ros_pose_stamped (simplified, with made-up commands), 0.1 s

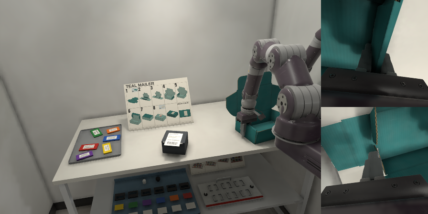R 465 -205 121, -2 21 -98, -4 98 21, 0. L 457 73 26, -1 4 -100, -4 100 4, 17. Base. Camera -391 717 659, 89 -19 -41, -25 -96 -9
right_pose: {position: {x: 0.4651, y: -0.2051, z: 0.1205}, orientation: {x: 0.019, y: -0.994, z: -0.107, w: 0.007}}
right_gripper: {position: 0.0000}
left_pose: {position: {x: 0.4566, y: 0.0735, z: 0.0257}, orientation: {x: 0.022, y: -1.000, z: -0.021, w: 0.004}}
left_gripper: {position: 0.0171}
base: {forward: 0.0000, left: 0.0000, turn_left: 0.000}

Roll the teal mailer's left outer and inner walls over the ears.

right_pose: {position: {x: 0.4644, y: -0.2049, z: 0.1206}, orientation: {x: 0.019, y: -0.994, z: -0.107, w: 0.007}}
left_pose: {position: {x: 0.4555, y: 0.0758, z: 0.0259}, orientation: {x: 0.022, y: -0.998, z: -0.059, w: 0.007}}
left_gripper: {position: 0.0004}
base: {forward: 0.0000, left: 0.0001, turn_left: 0.000}
